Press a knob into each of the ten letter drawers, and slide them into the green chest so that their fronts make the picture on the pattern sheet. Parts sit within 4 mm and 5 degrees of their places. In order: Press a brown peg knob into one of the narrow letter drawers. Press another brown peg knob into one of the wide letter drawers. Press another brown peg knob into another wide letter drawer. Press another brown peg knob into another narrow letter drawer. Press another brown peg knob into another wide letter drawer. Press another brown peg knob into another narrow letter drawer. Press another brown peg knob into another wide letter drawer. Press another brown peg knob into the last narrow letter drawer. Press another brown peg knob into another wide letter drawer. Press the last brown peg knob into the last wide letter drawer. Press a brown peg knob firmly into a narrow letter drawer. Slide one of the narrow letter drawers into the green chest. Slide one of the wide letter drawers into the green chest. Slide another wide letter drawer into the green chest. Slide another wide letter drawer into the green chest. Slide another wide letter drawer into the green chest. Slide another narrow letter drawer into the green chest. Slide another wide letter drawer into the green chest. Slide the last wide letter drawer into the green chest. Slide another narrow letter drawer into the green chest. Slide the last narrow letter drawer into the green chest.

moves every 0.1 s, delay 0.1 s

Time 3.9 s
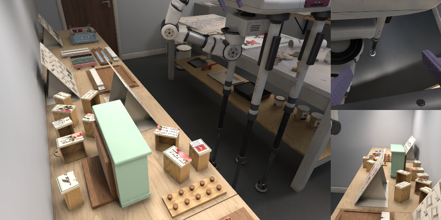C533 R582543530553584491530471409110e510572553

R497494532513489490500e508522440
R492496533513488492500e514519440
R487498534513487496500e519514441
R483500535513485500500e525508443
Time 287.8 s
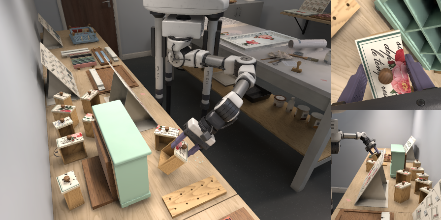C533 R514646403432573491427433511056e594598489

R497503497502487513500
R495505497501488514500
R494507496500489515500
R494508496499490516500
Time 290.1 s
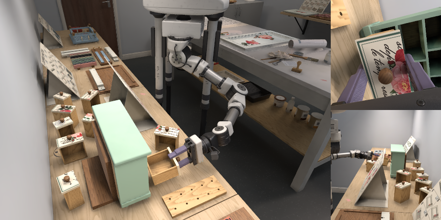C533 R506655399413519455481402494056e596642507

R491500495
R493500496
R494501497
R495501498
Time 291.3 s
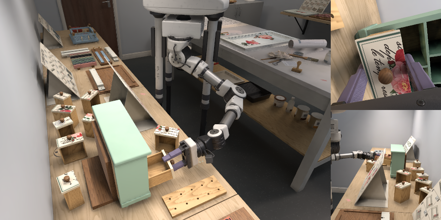C533 R501655396412517455484402494056e593644503

R496503501497496507500
R495503500497496507500
R495503500497496506500
R495503500497497506500
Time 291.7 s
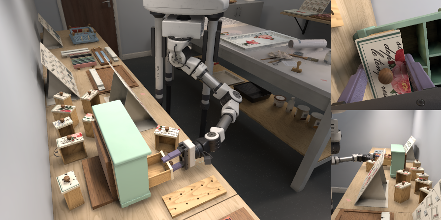C533 R500657396414509450492400497056e590652507

R496503500497497505500
R496503501
R498501501499499502500
R498501501500500501500
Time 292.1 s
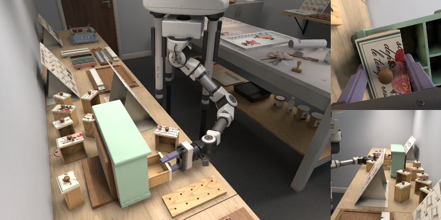C533 R498659396416501446499400500056e586659509

hold
hold
R498500499
R496500498
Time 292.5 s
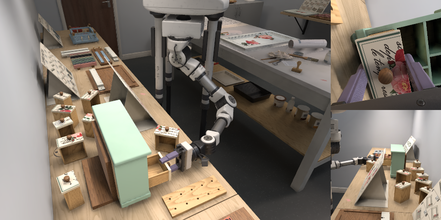C533 R497659396416500446500400500056e586659510

R494500497
R492500496
R490500495
R488500494
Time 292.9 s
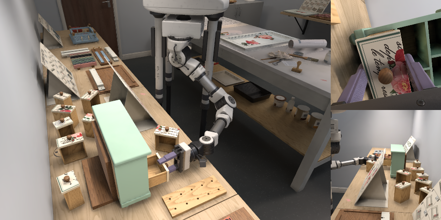C533 R495659395416500446499400500056e585659508

R487500494
R487500494
R488500495
R490500496
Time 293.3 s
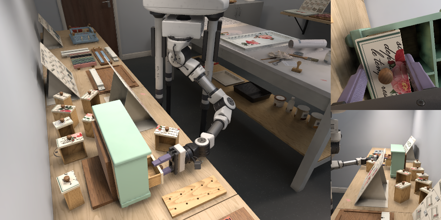C533 R490659393416501446499400500056e582659504

R492500497
R494500497
R495500498
R496500498500500500514
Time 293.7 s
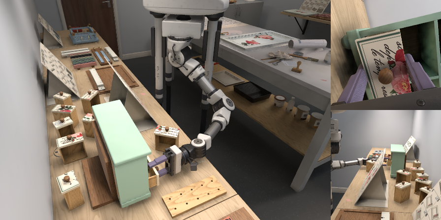C533 R486659391416500446499400500056e581659501

R498500499500500500508
hold
hold
hold
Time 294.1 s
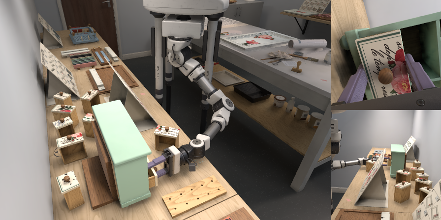C533 R485659391416501446499400500056e580659501

hold
hold
R502500501
R505500502
R507500503
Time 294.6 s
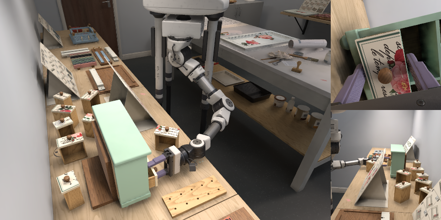C533 R485659391416500446499400500064e580659501

R508500504
R509500504
R509499504
R507499503
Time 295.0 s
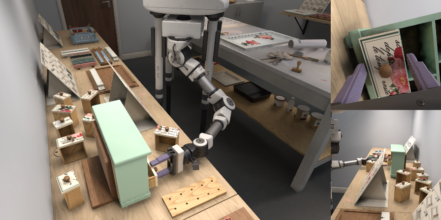C533 R489659392416500446499400500064e582659503

R504500503
hold
hold
R501500500
R501500500500500500474
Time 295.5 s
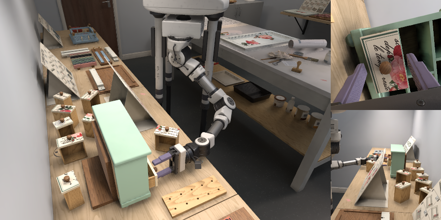C533 R491659393416500446499400500064e583659505

hold
hold
hold
hold
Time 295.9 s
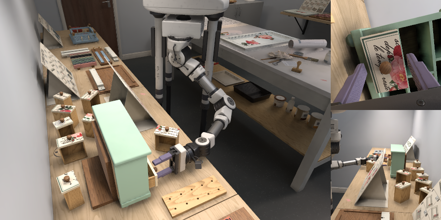C533 R491659393416500446499400500061e583659505

hold
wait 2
R499500499
R497499498
R495499497
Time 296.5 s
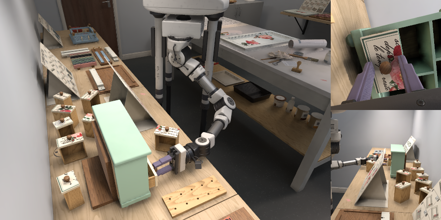C533 R491659393416500446499400500038e583659505

R493500497
R491500497
R489500496
R490500495
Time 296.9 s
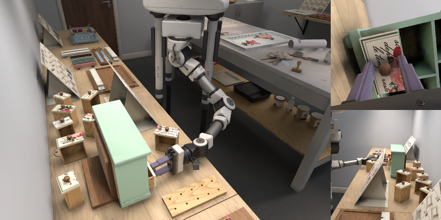C533 R488659392416500446499400500038e582659503

R492500496
R493500497
R494500497
R495500498
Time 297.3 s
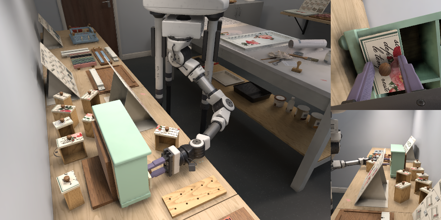C533 R485659391416500446499400500038e580659500

R497500499
R497501499
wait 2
R500501501
R504501502500500500504
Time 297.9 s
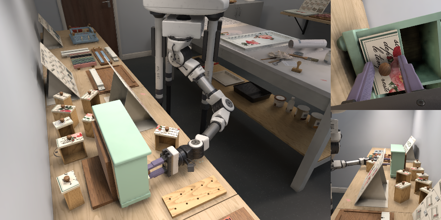C533 R484659390416500446499400500038e579659499

R512501506
R518498509500500499508
R519494509501502494500
R515490508501504489518
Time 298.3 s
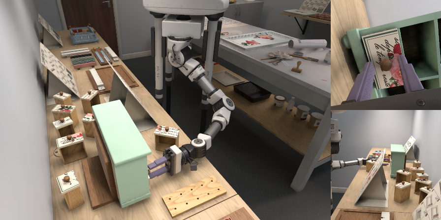C533 R488659392416501446499400500038e582659503

R512487507502506486500
R510485506503507484510
R510483506503507483500
R510482506502507483508
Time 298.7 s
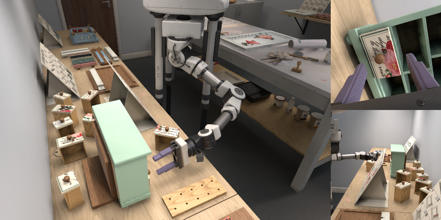C533 R493654395414518452481402498066e593640499

R509482508502508483500
R508483508502508483507
R507486511503507482500
R506489514503507482505
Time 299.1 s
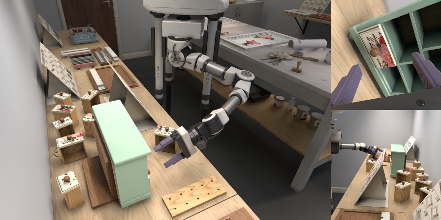C533 R497647398416540462458409499082e597616494

R506491517503507483500
R505493519502508483505
R504493520502508483500
R503493520503507483505
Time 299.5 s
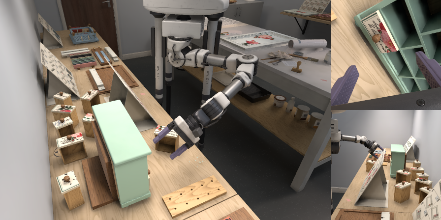C533 R500643405426561472436423501092e597596493

R503493520503507483500
R505492519503507483505
R505492519502507483500e488468500
R505492519502507483505e489476499
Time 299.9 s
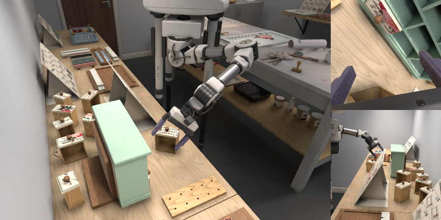C533 R501640413440578481420440506102e593579493

R504493519503508483500e489483497
R504495520503508483503e490487496
R504497522503507483500e491490496
R504499524503507483500e492492496
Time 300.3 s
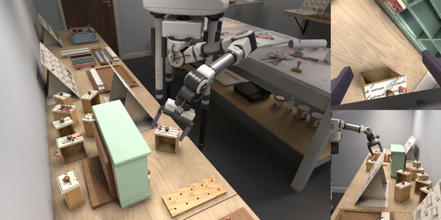C533 R503637421459591489409461514110e588571492

R502502526503507483500e492495494
R501505525502507484500e492497492
R500507523502506486500e493501491
R500509522502505487500e494506489
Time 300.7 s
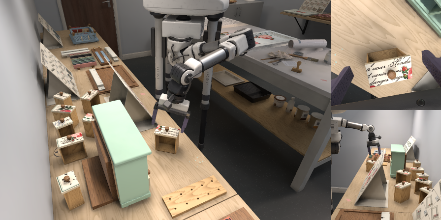C533 R505638431481598495404483522110e585568490

R500512519502504489500e496512489
R499515516501504492500e498516489
R500515511501503494500e499517490
R500513507501502496500e500515492
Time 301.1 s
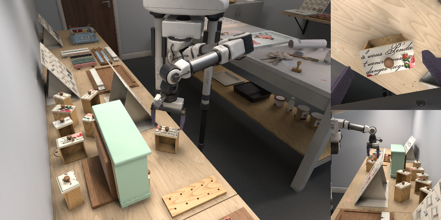C533 R505643439496600498404497528110e584572486

R499509504e501513494
Re502511497
R500501501
hold
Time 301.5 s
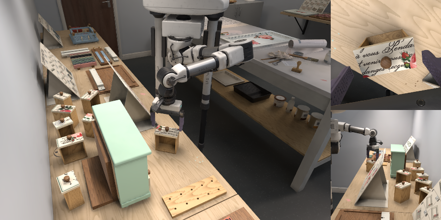C533 R504646441500600498405500530110e584578483

hold
hold
R500502500
R499504499
R499507499
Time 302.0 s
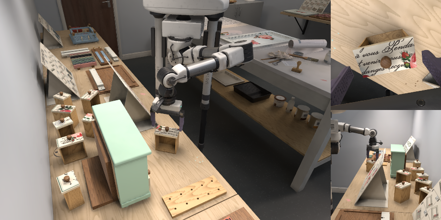C533 R504646441500600498404500530110e584578484

R499510500
R500512500
R500513500
R500512500
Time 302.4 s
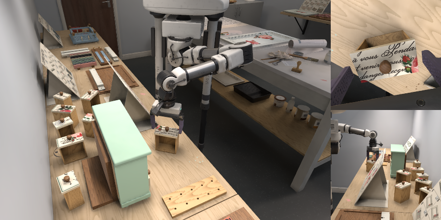C533 R504650441500600498405500530110e584580483

R500510500
R500507500
R500505500500499500500
R500504500
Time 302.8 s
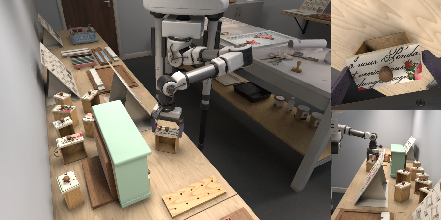C533 R504654441500600498405500530110e584582482

hold
R499501500
R499500500500500500460
R500500500500500500460
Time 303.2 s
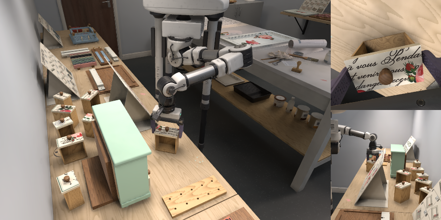C533 R504656441500600499404500529110e584582482

R500500500500500500460
hold
R500500500500500500460
R500500500500500500490
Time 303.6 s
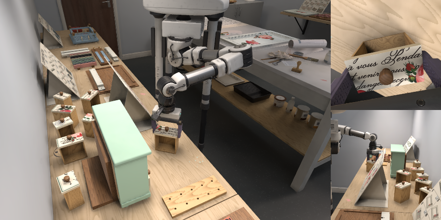C533 R504656441500600499404500529101e584582482

R500500500500500500490
R500500500500500500490
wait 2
R500498500
R501496500
R501493500
R500492501
R499491501
